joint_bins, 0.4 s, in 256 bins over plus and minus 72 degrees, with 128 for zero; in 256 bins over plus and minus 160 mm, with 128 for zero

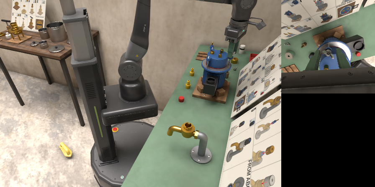R joints 14 22 76 0 81 -142, 498 -173 988, 0 0 -100, -79 -62 0, 39. Torso joints 320. Base. Camera -49 -948 1459, 12 78 -61, 98 -20 -6

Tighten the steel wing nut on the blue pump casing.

128 128 128 128 129 84 14 128 128 128 128
